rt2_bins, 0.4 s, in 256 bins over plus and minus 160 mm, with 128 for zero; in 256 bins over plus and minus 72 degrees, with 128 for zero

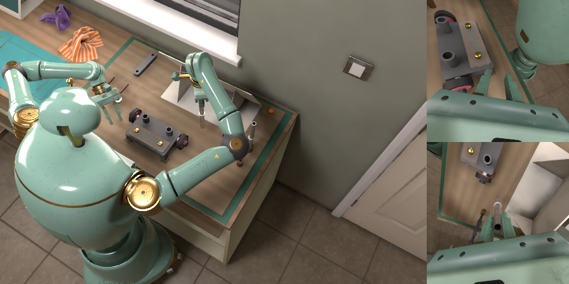R 514 -166 1071, 1 0 -100, 80 60 0, 17. L 345 147 910, -38 -66 -65, -87 50 0, 30. Base. Camera -167 -631 2248, 41 25 -88, 52 -85 0

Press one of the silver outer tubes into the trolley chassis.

0 103 194 141 128 128 136 255 128 128 128 128 128 128 184 128 128 128
